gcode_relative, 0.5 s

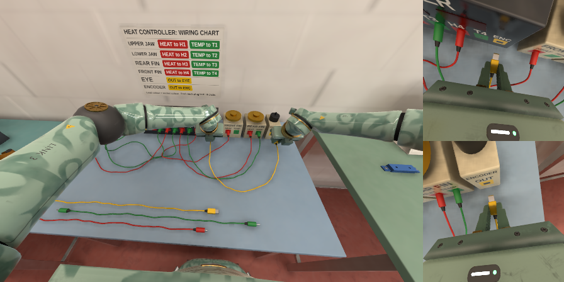R 609 -273 51, 43 0 -90, 0 -100 0, 15. L 611 36 50, 42 -2 -91, 1 -100 2, 15. Base. Camera 141 4 536, 68 4 -73, 6 -100 0

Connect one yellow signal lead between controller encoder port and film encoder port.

T1 G91 G1 X26.0 Y2.1 Z-0.9 A0.1 B-0.3 C-0.1 S0.0
T2 G91 G1 X25.0 Y-0.9 Z-2.1 A0.0 B0.3 C-0.4 S0.2
